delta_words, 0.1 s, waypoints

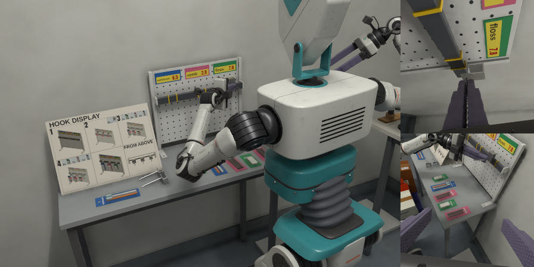R 501 408 1331, -75 63 19, 22 -3 97, 128. L 119 515 1480, 44 13 89, 6 -99 11, 4. Base. Camera 804, -3 45 89, 100 6 0

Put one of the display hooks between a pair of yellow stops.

R right 0 tipaway 0 L left 2 down 1 away 9 tipaway 0 close 3 B500500500
